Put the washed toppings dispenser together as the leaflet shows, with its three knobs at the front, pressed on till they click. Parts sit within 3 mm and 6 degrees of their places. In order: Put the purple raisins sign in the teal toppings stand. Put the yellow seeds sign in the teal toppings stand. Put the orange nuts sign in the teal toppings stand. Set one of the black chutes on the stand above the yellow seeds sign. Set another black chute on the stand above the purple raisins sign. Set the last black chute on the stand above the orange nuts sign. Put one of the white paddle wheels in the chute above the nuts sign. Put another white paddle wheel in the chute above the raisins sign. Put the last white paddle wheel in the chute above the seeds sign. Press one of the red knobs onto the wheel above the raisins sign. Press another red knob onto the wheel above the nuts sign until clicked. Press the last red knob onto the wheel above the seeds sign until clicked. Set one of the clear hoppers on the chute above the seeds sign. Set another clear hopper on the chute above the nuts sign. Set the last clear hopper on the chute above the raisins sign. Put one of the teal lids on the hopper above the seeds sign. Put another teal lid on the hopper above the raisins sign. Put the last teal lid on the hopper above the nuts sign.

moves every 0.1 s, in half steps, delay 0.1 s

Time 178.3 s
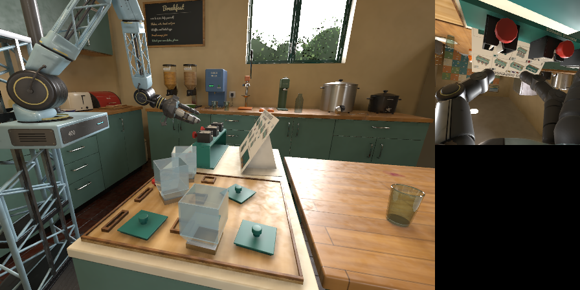C517 R472541503589546503491511599045t500464675i530623659m500533678r470622659e402400463

R524502417492472531500
R513504407490474531500
R495504403488474531500
R481504402488476531500
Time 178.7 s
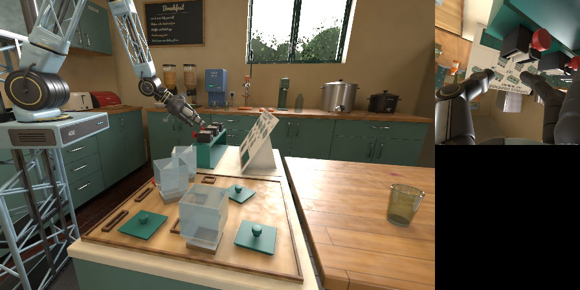C517 R477542488575564515470513595045t500464675i530622659m500533678r470622659e391392446

R467504405484476531500
R456504413482478531500
R447506420480480531500
R443506428478482529500
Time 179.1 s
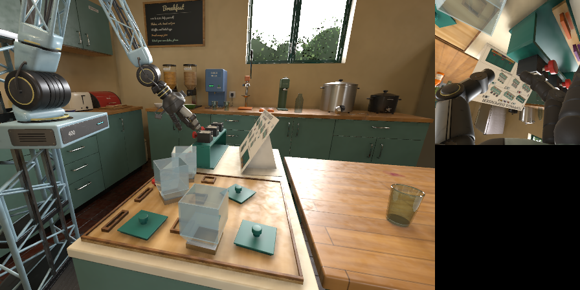C517 R470544470558580518452515586045t500464675i530622659m500533678r470622659e380387435

R440508436476482528500
R438510439476482528500
R438516443474484530500
R440520446474484530500
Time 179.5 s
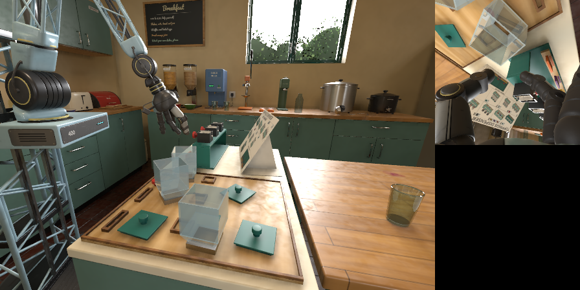C517 R458545457540591511437518576045t500464675i530622659m500533678r470622659e371384433

R438526447472484532500e507500517
R440532446472486530500
R448542448474486530500
R455556453476486530500
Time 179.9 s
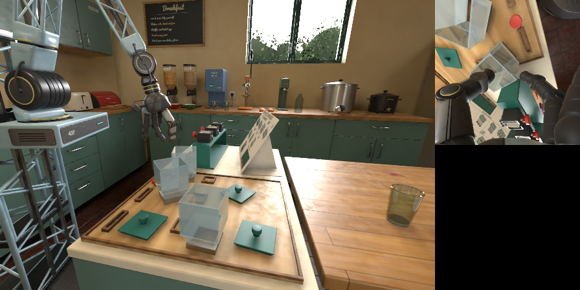C517 R445550445520598498426517565045t500464675i530622659m500533678r470622659e371384436

R469572458478488529500
R482586465480490525500
R494594477487492517500
R497592488491496511500
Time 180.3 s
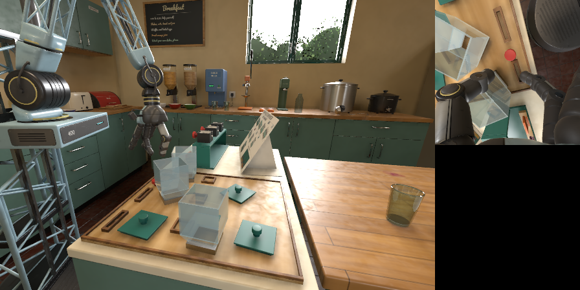C517 R438563436502599485418511556045t500464675i530622659m500533678r470622659e388390439

R496582494496498506500
R498570500
R498544502
R500518502
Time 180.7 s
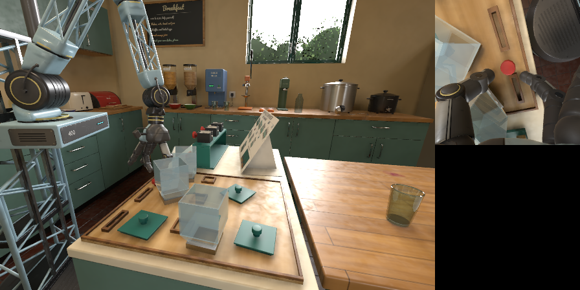C517 R437580434497598481416508553045t500464675i530622659m500533678r470622659e407401445

R500502500
hold
hold
R498514496
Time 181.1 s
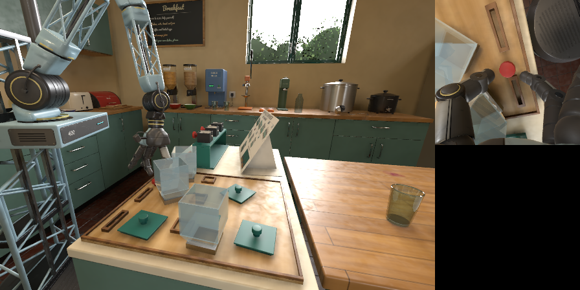C517 R437582434498598481416508553045t500464675i530622659m500533678r470622659e410402447

R498528494
R498536494
R500530498
R498518498
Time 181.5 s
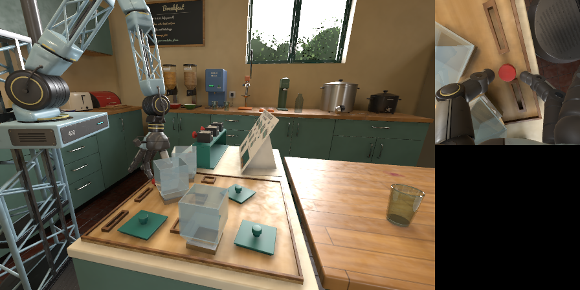C517 R437587433497598481416508553045t500464675i530622659m500533678r470622659e414406449

hold
hold
hold
Rt500503501i500503497m500496500r500502498
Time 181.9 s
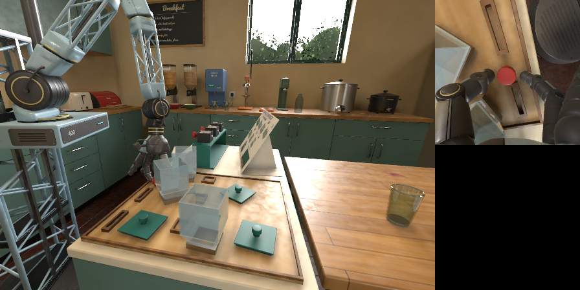C517 R437589433498598481416508553045t500464675i530622659m500533678r470622659e416408451

Rt500506501m500493500
Rt500509500m500490500
Rt500511500i500503497m500494500r500503497
Rt500506500m500494500
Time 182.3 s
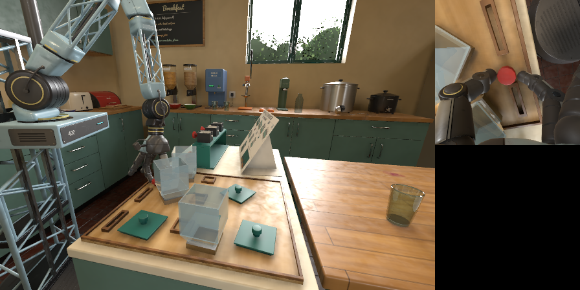C517 R437589433498598481416508553035t500469676i530621660m500527678r470621660e416408452

Rt500502499i500503497m500494498r500503497
Rt500505497i500500499m500486495r500500499
Rt500510496i500496503m500480493r500496503
Rt500511496i500494505r500494505
